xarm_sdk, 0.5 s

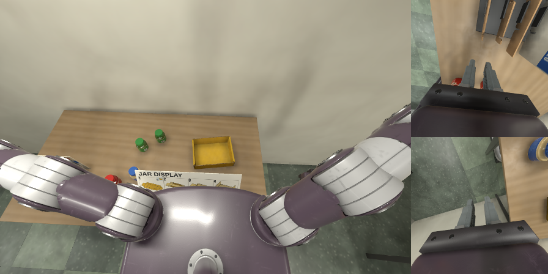R 206 -410 161, 0 0 -100, 16 99 0, 24. L 188 623 110, 1 -1 -100, 100 -1 1, 22. Base. Camera 8 4 916, 51 1 -86, 3 -100 0
right.set_servo_cartesian([206.5, -410.4, 161.1, -180.0, 0.1, 170.9])
right.set_gripper_position(221)
left.set_servo_cartesian([187.6, 623.3, 110.0, 179.7, 0.5, 89.3])
left.set_gripper_position(198)
base.move(0.0, 0.0, 0.0)

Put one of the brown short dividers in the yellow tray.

right.set_servo_cartesian([206.6, -410.9, 161.1, -180.0, 0.0, 170.9])
left.set_servo_cartesian([184.4, 627.9, 106.4, 179.7, 0.1, 88.9])
base.move(-0.1, 0.0, 0.0)
